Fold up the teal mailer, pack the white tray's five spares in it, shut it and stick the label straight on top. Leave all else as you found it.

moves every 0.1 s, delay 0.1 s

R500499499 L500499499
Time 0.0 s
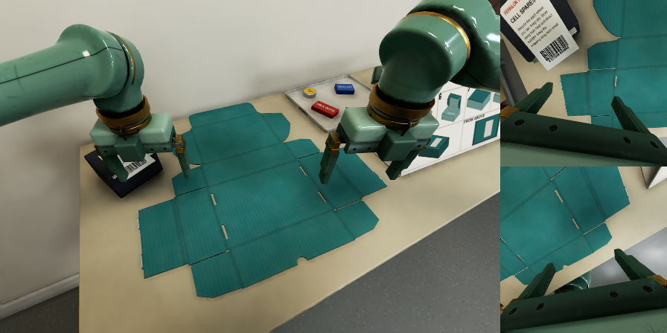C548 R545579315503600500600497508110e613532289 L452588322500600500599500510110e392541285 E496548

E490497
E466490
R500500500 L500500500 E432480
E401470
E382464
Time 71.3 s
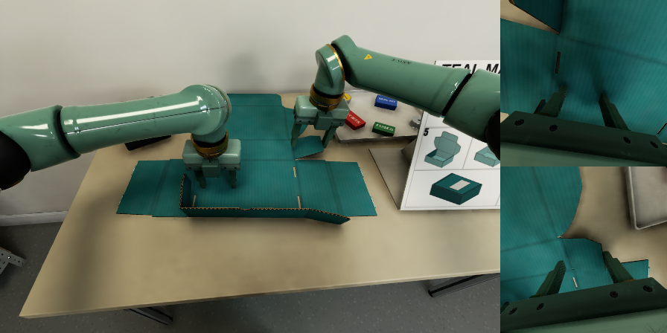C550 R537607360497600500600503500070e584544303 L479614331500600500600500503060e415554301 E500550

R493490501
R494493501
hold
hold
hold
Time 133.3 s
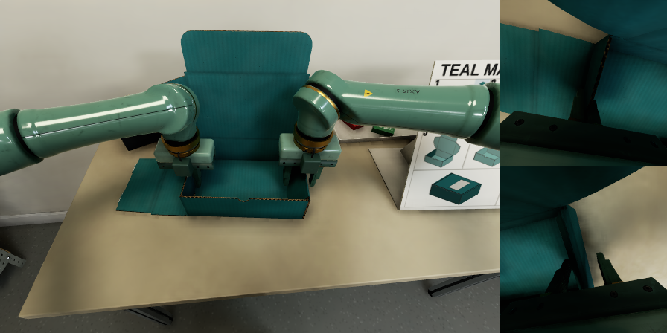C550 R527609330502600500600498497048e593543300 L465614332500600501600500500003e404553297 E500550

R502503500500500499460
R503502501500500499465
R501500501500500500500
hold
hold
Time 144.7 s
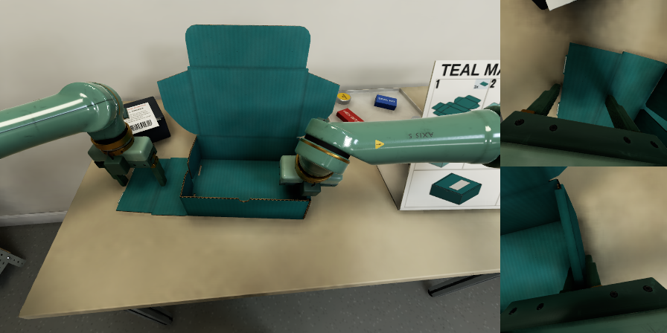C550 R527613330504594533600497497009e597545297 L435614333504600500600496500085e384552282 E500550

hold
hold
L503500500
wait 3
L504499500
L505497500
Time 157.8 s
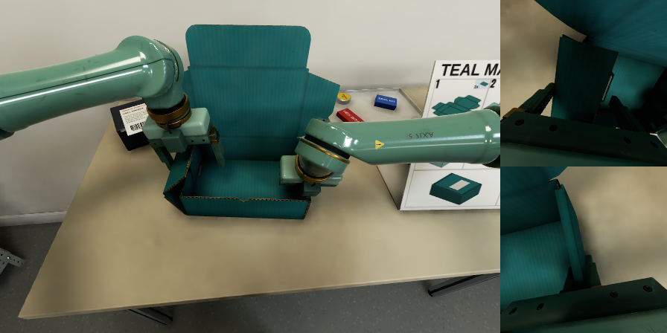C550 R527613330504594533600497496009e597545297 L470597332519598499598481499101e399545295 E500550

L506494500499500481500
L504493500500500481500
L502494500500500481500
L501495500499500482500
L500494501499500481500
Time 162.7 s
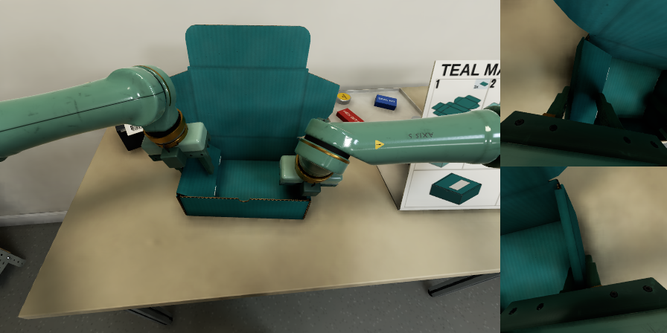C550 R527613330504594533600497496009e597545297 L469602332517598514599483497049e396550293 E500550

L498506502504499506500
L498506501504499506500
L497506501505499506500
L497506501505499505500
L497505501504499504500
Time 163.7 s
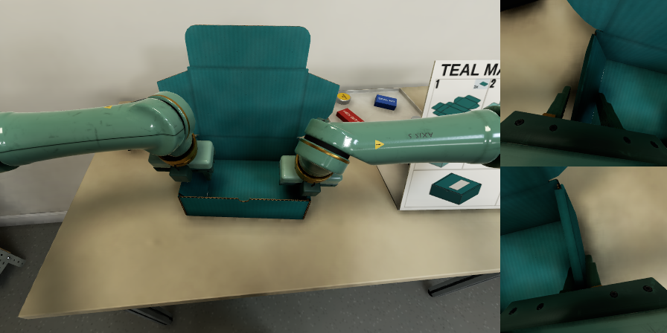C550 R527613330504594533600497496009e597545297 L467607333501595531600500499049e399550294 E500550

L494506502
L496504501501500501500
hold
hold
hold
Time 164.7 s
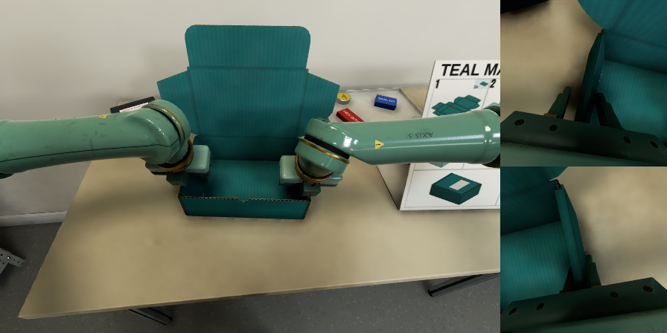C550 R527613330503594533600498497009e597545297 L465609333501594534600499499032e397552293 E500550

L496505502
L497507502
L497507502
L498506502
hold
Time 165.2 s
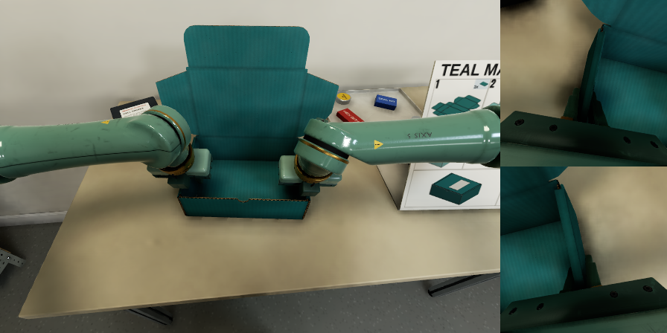C550 R527613330504594533600497497009e597545298 L465611333502594534600499499016e397553293 E500550

hold
hold
hold
hold
L499503501
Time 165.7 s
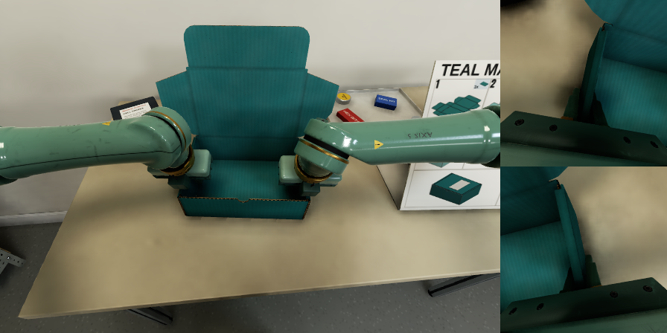C550 R527613330504594533600497497009e597545297 L465611333501594534600499499016e397554293 E500550

L500500501500500500500
hold
hold
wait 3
L499503501
L499507501
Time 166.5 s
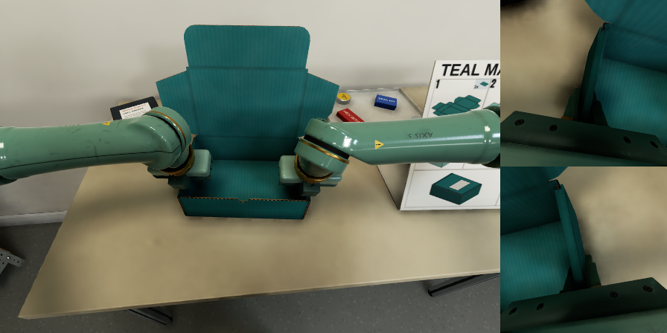C550 R527613330503594533600498497009e597545297 L465612333502594534600499499016e397554292 E500550

L499511501
L499511500
hold
R502511500 L499510501
L499508501
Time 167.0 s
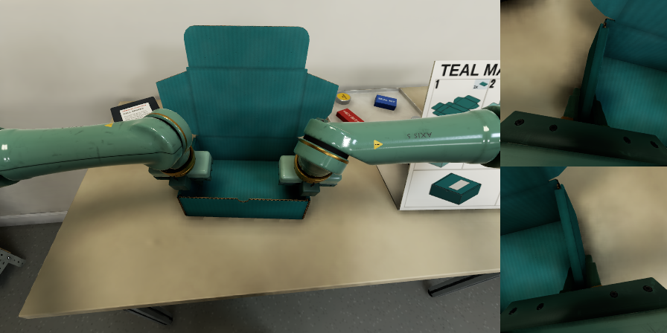C550 R527613330504594533600497497009e597545298 L465613334501594533600499499016e397554293 E500550

hold
hold
L499507502501500500495
R502510500
hold
L499507502502500500496
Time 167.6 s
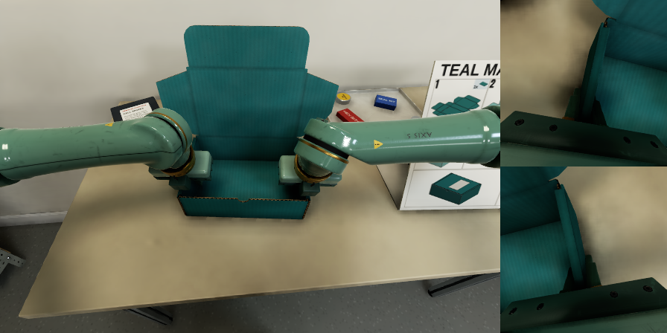C550 R527613330504594533600497497009e597545298 L465613333501595533600499500014e398554293 E500550

hold
L500507502502501500497
hold
L500507502502500500497
hold
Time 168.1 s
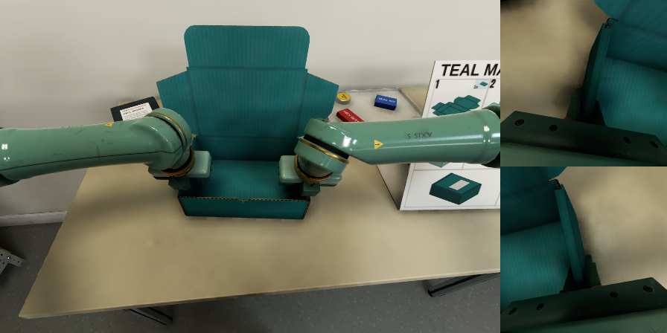C550 R527613330504594533600497496009e597545298 L465613334501595533600499500010e398554293 E500550

hold
hold
L501507502502501500497
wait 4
L501506501502500499505
L501505501
L501503501
L501502501
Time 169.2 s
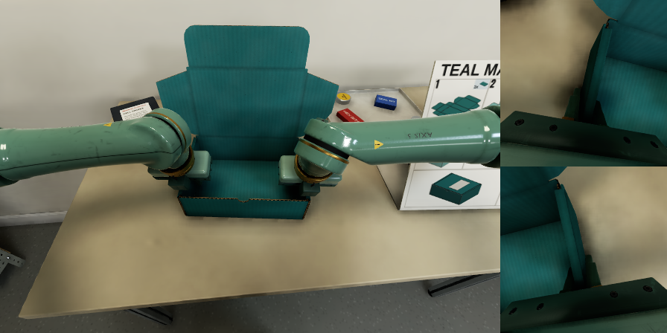C550 R527613330504594533600497497009e597545298 L465613333501594533600499500014e397554292 E500550

hold
L501504501
L501506501
L501508501
L500509501
R501511500 L500510501
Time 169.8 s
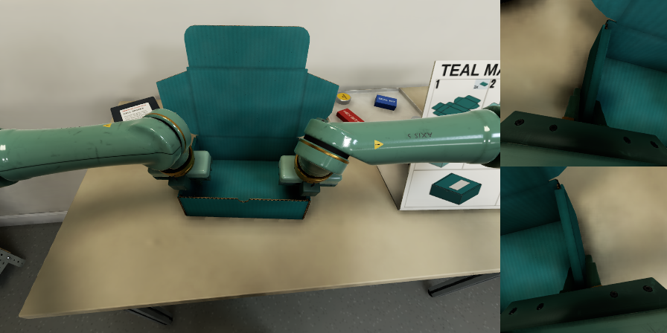C550 R527613330504594533600497496009e597545298 L465613334502594534600498499014e397554292 E500550

hold
L500509501501500501500
hold
hold
L500510501
L501511501
hold
L500512501
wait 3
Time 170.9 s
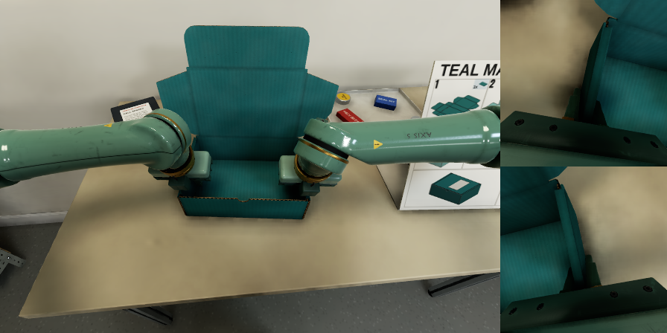C550 R527613331504594533600497496009e596545298 L465613334502595533600498499014e397555293 E500550

L500508501
L500504501
L500501501
L501499501
R502510500 L501500501
hold
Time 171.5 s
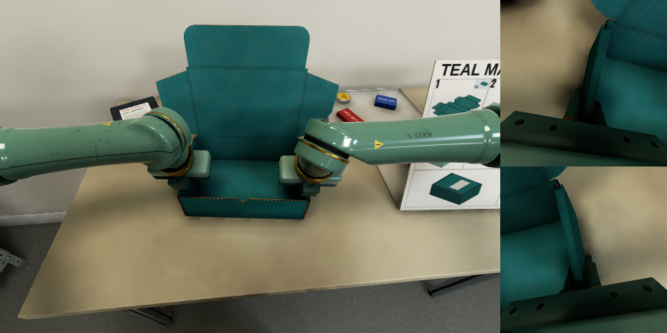C550 R527612330504594533600497496009e597545297 L465612333501594533600499499014e397554292 E500550

L500504501
L500506501
L500508500
L500510500
L500510501
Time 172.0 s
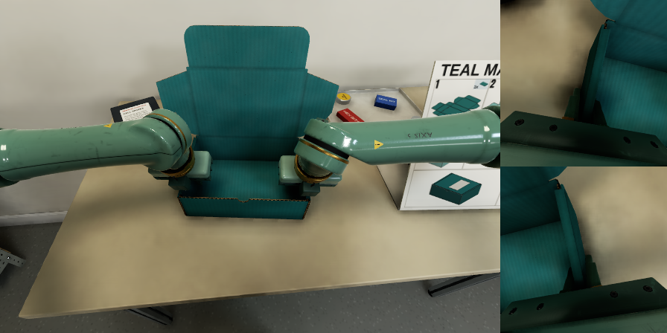C550 R527613330504594533600497496009e597545298 L465613334501594534600499499014e397554292 E500550

R501511500 L500510501
hold
hold
L500507502501500500497
L500504502
L500502502
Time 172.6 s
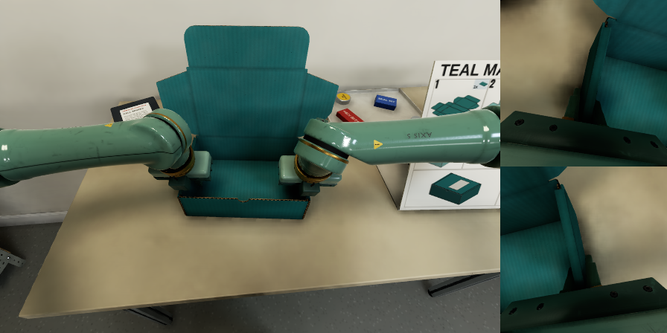C550 R527613330504594533600497496009e597545298 L465613333502595533600498499013e397555293 E500550

L500501502
L500502502502500500497
R502510500
L501505502
L501507502
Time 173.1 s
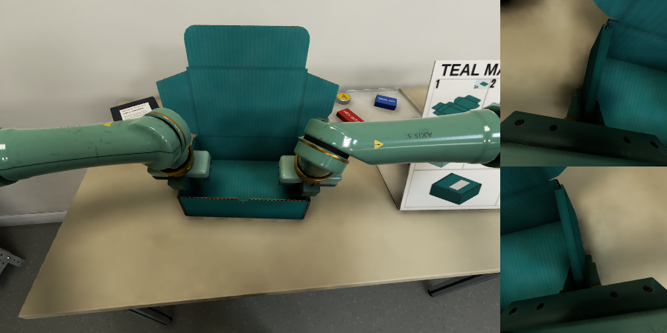C550 R527613330504594533600497496009e597545298 L465613333501594533600499499010e397554292 E500550

L500500501500500500500
hold
L501500501501500500504
hold
L500501501500500499497
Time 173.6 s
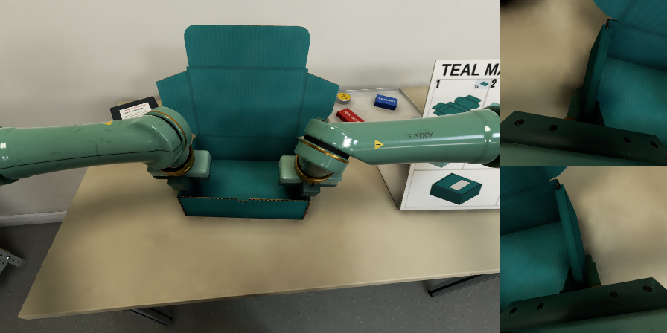C550 R527612330504594533600497496009e597545297 L465612333501595532600500499014e398554293 E500550

hold
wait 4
L500503501
L500504501
L500506500
L500507500
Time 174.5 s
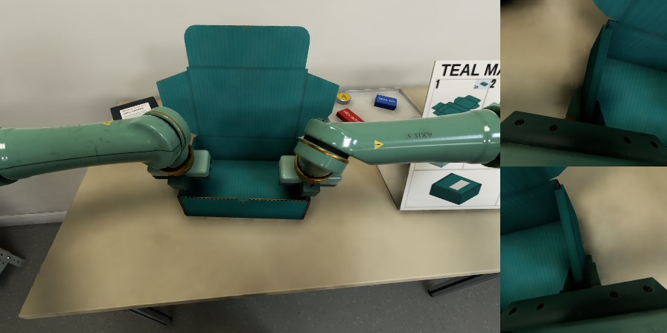C550 R527613330504594533600497496009e597545298 L465613333502595532600499499011e397554292 E500550

L500507500
L500507501501500501500
L500507501
hold
hold
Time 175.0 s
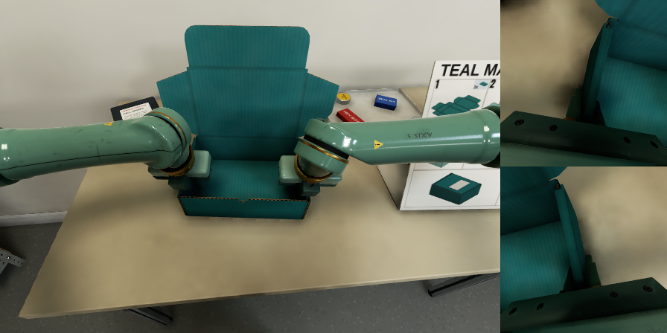C550 R527613330504594533600497496009e597545298 L465613333501595532600499499011e397554293 E500550

L499509501
L499513501
L499516501
L499518501
R501511500
L499519501
L499518501
L499517501
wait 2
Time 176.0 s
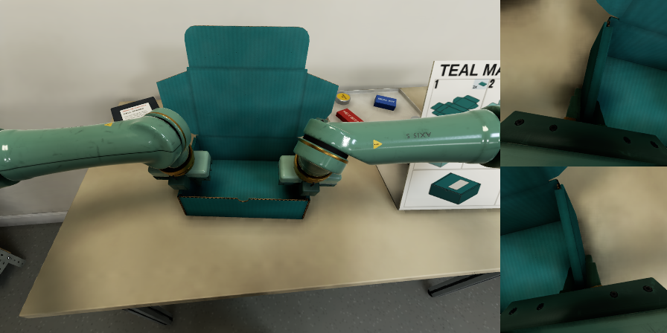C550 R527613331504594533600497496009e596545298 L465613334502595532600498499011e397555293 E500550

L499515501502500501500
L500511502503500501500
L500509503505500501500
L500509504507500500500
L500509504507500500500
L499510504507500501500
L500511503506500501500
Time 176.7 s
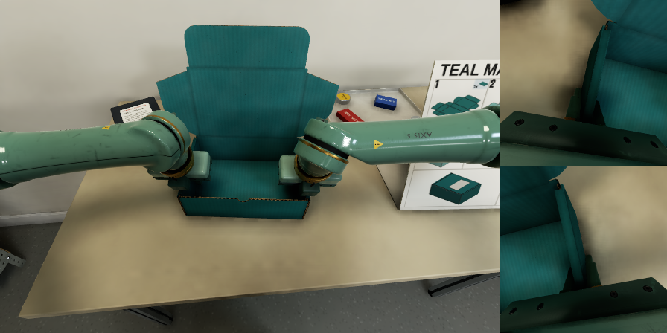C550 R527613330504594533600497496009e597545298 L465613334502593536600498499011e397555292 E500550

L500513503
L499513502504500500500
L499512502
hold
hold
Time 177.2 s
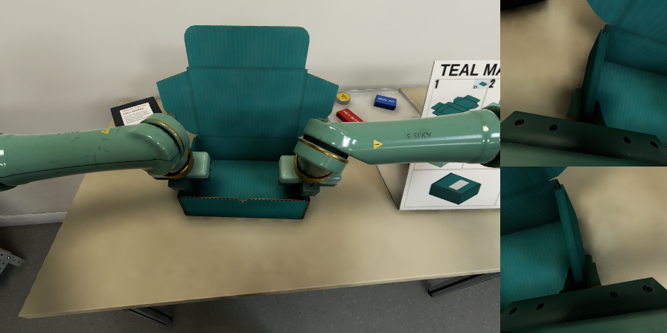C550 R527613331504594533600497496009e596545298 L465612335502592539600498499011e396555292 E500550

L500509502503500501497
L500506502
L500504502
L500502502
R501510500 L500502502
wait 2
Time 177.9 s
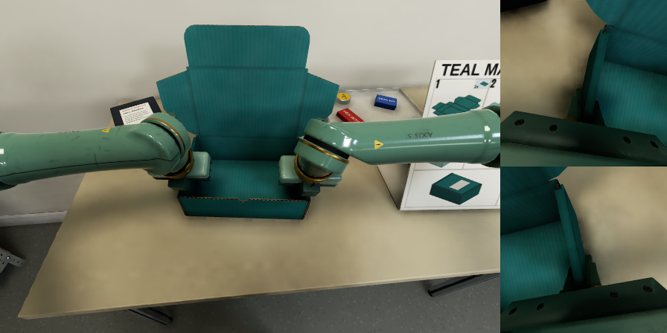C550 R527612330504594533600497496009e597545297 L465612335501592539600499499009e397555292 E500550

L500505502
L500509502
L500514502
R501511500 L500516502
L500517502
L500517502
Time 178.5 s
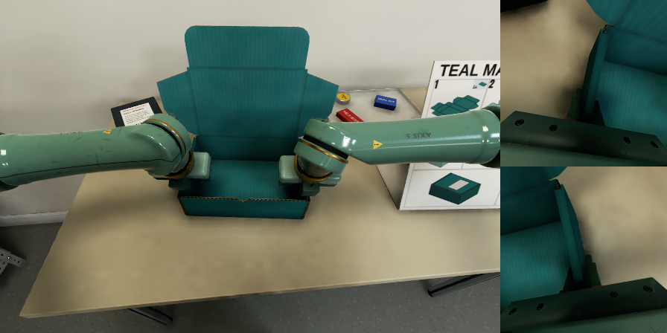C550 R527613331504594533600497496009e596545298 L465613335501592539600499499010e397556292 E500550

hold
L500516502
L500515502
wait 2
R501504501501500500531 L499509501503500500531
R502496500 L499503500503500501500
R501487499 L499497499
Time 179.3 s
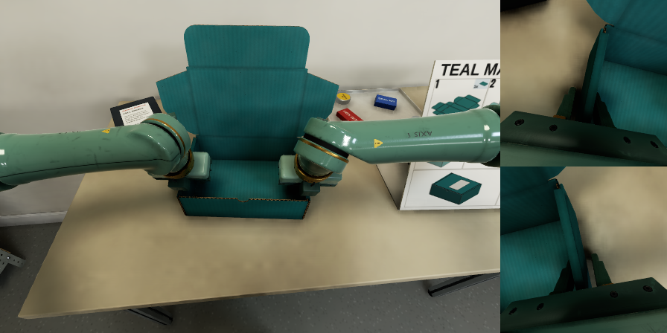C550 R527612330504595532600497496040e596545297 L464612334501592539600499499041e397555291 E500550

R500479496 L500490497
R499470493 L500481495
R499462491 L500474494
R500460489500501500500 L500472494
R502462486499504500500 L499471494
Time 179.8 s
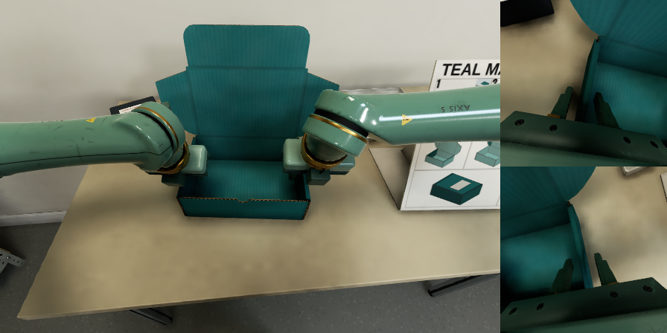C550 R527594326504594535600498496040e599533296 L464601332501591542600500499040e395549292 E500550

R509473482496509501500 L499472492
R516486480494513502500 L498474489499500500500
R518495479493515503500 L493482485495500500500
R517498479493516503500 L486490480492499501500
R516499479493516502500 L481497477490499501500
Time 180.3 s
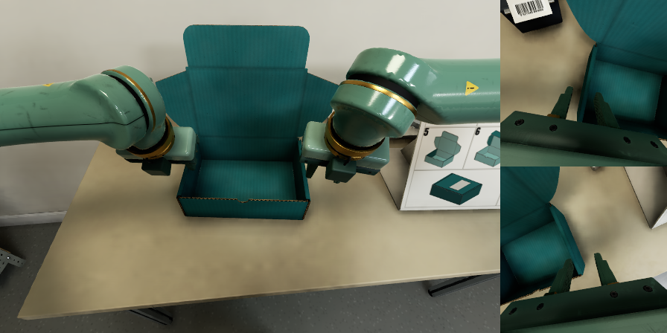C550 R534586316506597525597500475040e603529293 L462590326501592538600500499040e393541291 E500550

R516499479493516502500 L479501476489500500500
R516499479493516503500 L479502475489500500500
R517498479492516503500e516509488 L479501475489500501500
R516498479492516502500 L480500475489500501500
R515498480493516502500 L480500475489500501500
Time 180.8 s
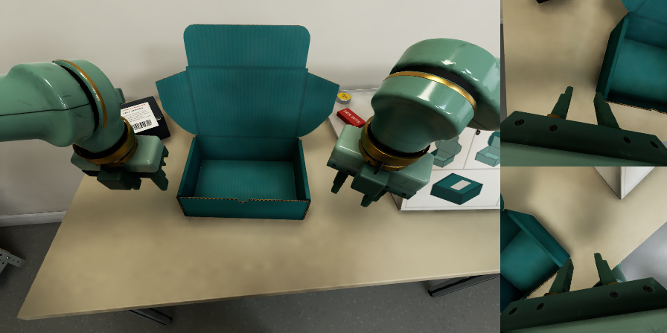C550 R544584304506599509583500445040e613532285 L450589311500598518600500499040e382537281 E500550

R514498480494514502500 L480500477490500501500
R513498482495512502500 L483500480491500501500
R510499486496510502500 L486501483492500500500
R507499491496507501500 L490501488494499500500
R503499495498504500500 L495500494
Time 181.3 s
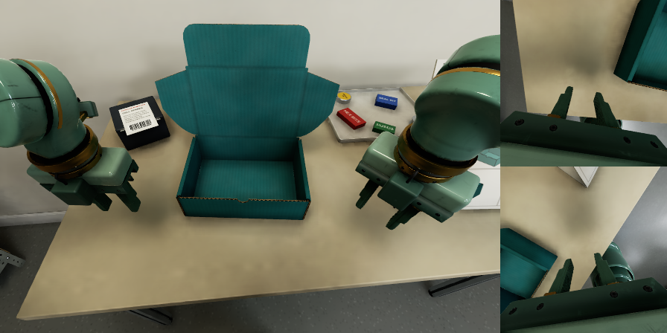C550 R549583296504600500571497429040e619534279 L442589301499600504600501499040e376536274 E500550

R501500498
L500500499
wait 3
R500500499
R500500498
L500499499
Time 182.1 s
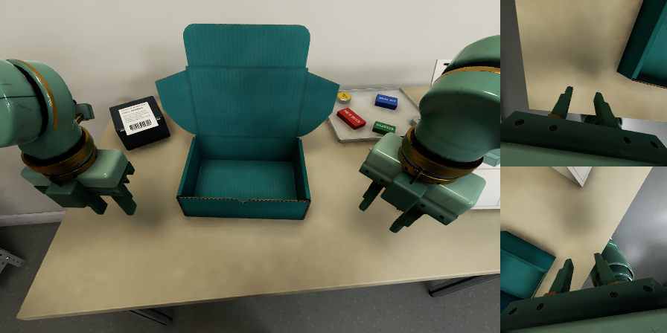C550 R550583295504600499569496428040e620534278 L441589300499600503600501500040e376535273 E500550

hold
hold
hold
R501498500e501499498 L500498499e500498499
R501493500e501493496 L500493499e501491497
R500486499e500485494 L500486499e501483496
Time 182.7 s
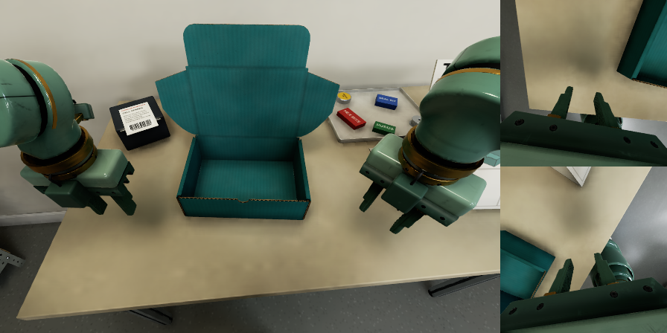C550 R550583295504600499569496428040e620534278 L441589300499600503600501500040e376535273 E500550

R500480498e499478493 L500481498501500500500e502477495
R500475498e499474492 L500476499e502473494
R500471499e499472492 L500471499e502470494
R500471500501500501500e499472493 L500471499e503471494
R500479500e499478494 L500479499e502477495
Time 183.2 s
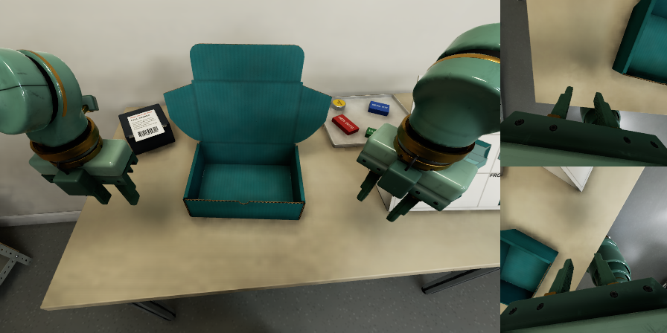C550 R550582300504600499569496428040e620533280 L441588306499600504600501500040e376533276 E500550

R500484500500500500500e498482495 L500484500e502482496
R500481500e498479495 L500480501e502479496
R500480499e498478495 L500480499e502478496
R500482499e498481496 L500483499e502481496
R500481500e498480496 L500481500e502480496
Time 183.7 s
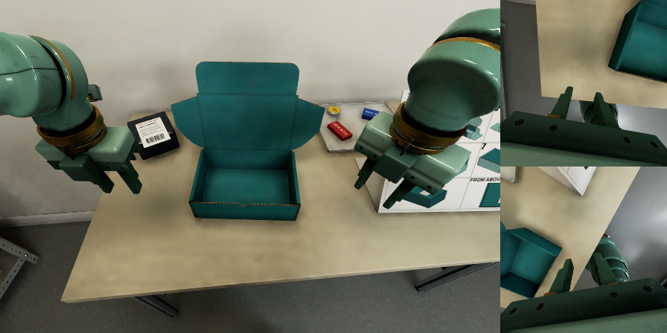C550 R550582305503600499569497428040e619531282 L441587310499600503600501500040e378531278 E500550

R500482500e498481496 L500482500e502480496
R500482499e498480496 L500482500e502480496
R500481500e498478496 L500481500e502479496
R500481500e498478496 L499481500e502479496
R500485500499500500500e498481496 L500485500e502480497
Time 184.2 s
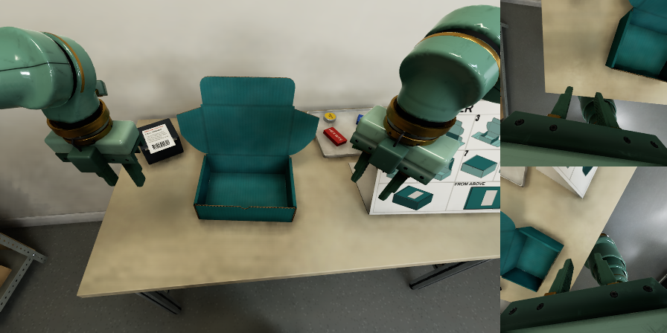C550 R550582310503600499569497428040e618531284 L441588315499600503600501500040e379531280 E500550

R500491500e498486498 L500491500499501500500e502484498
hold
L500500500500500500500
hold
hold
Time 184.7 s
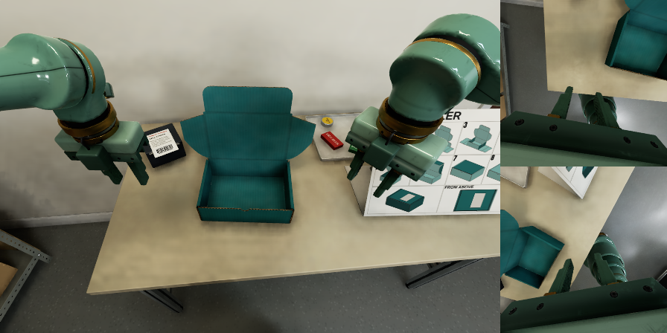C550 R550585312503600498569496428040e617531285 L441591317499600502600501499040e379531282 E500550

hold
B500499501
B501494508
B502484519
B503475531
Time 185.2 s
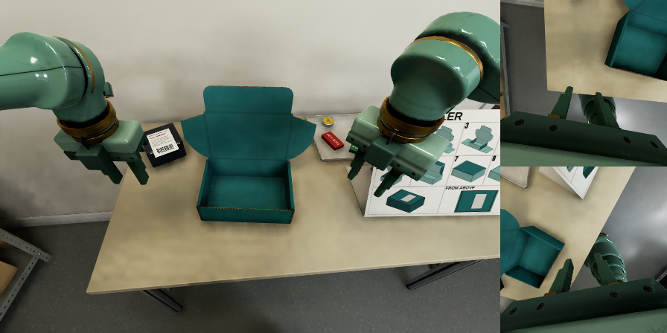C550 R550585312503600498569496428040e618531285 L441590317499600503600501499040e380531282 E500550

B505466542
R501500500 B507458551
B508452559
B509446567
B510443571
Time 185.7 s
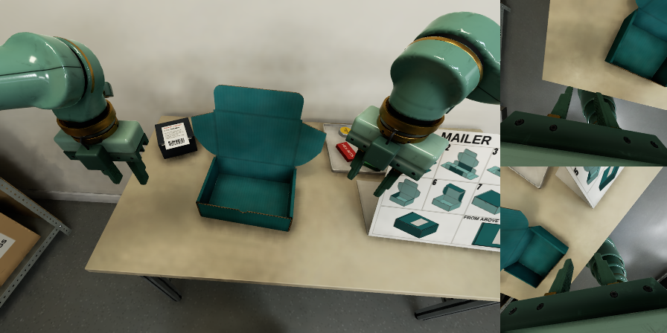C550 R550585312503600498569496428040e618531285 L441590317499600503600501499040e380531282 E500550

B510441572
B511440573
B510443571
B509446567
B509450561
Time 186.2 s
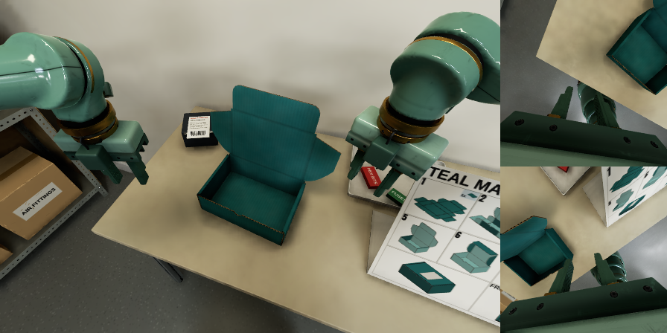C550 R550585312503600498569496428040e617531285 L441590317499600503600501499040e379531282 E500550

B507456554
B505463545
B504472533
B503482522
B501492511
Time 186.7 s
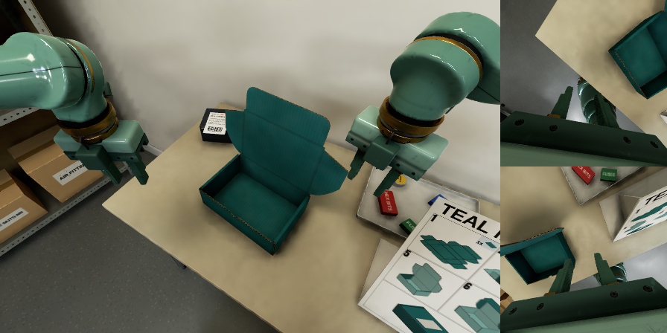C550 R550585312503600498569497428040e617531286 L441590317499600503600501499040e379531281 E500550

hold
hold
hold
hold
hold
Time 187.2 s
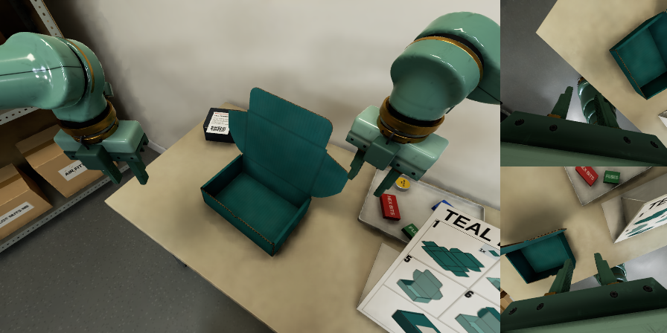C550 R550585312503600498569496428040e618531285 L441590317499600503600501499040e379531282 E500550

hold
R507502504500504499540
R516504509501508499540
R524507514501512499540
R530509518501515498500
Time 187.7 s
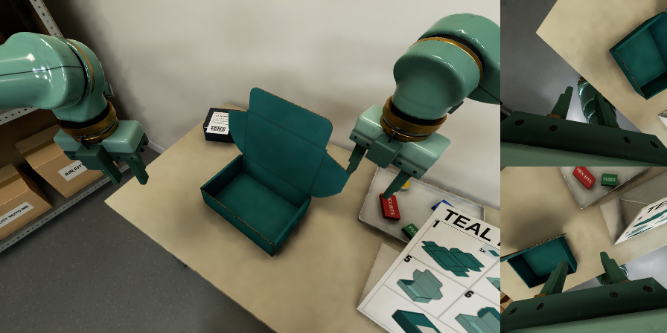C550 R555586315504600499563496422080e620532282 L441590317499600503600501499040e379531282 E500550

R533510521501517497500
R534509522502517497500
R535509521502517497500
R535509521502517497500
R535511520502515497500
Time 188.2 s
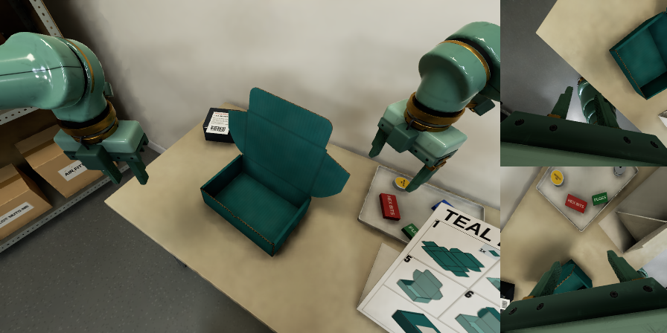C550 R572591326508600499538496408085e624534278 L441590317499600503600501499040e379531282 E500550

R536513517502511497500
R536516510502505498500
R535520504501500498500
R536523501501497497500
R537523501501495498500
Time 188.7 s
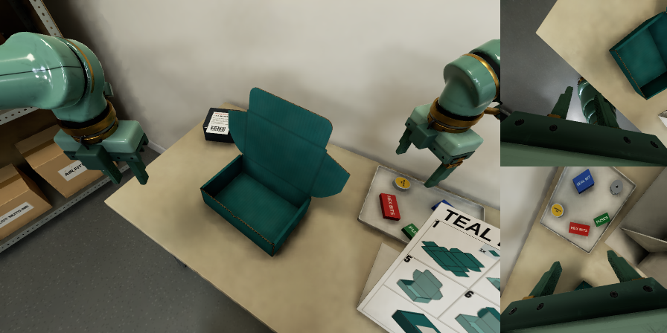C550 R591599333512599499523497403085e627537273 L441590317499600503600501499040e379531282 E500550

R536523501501494498500
R536524501501495498500
R536524500501495498500
R536523499501495498500
R537522500501495498500
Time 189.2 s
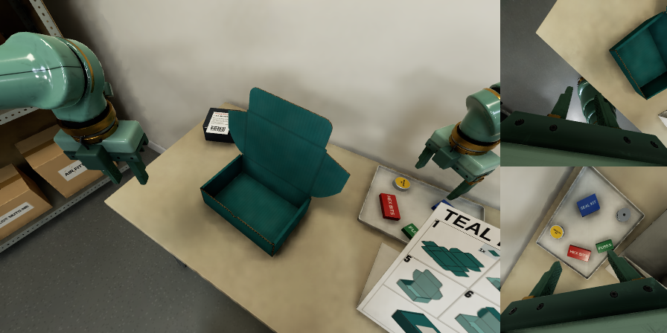C550 R611613334515599502532497405085e631542266 L441590317499600503600501499040e379531282 E500550

R537522500501495498500
R536523500502495498500
R535524500502495498500
R532521500501495498500
R528518501501496498500
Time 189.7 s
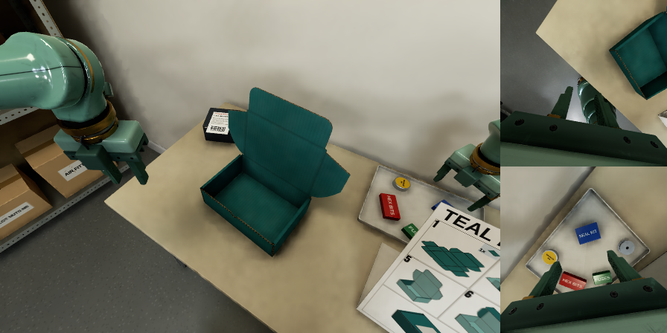C550 R631626334518598505541497409085e632545262 L441590317499600503600501499040e379531282 E500550

R522514501501497499500
R515510501501498499500
R508504500
hold
hold
